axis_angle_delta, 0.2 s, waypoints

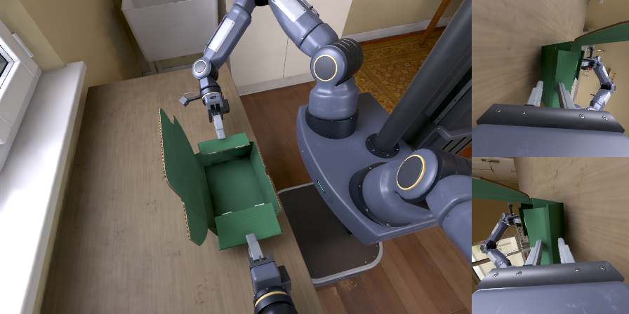R 418 -147 63, -1 90 -43, 0 -43 -90, 31. L 415 183 60, 1 -90 -44, 0 -44 90, 30. Base. Camera 460 332 612, -10 -58 -81, -97 24 -5

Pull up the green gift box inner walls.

right position: 0.0 -0.7 -0.9; rotation: 0.96 0.03 -0.27 1.2; gripper: 3.0
left position: 0.0 0.6 -0.6; rotation: -1.00 0.05 0.01 1.9; gripper: 3.0
base: 0.0 0.1 0.0
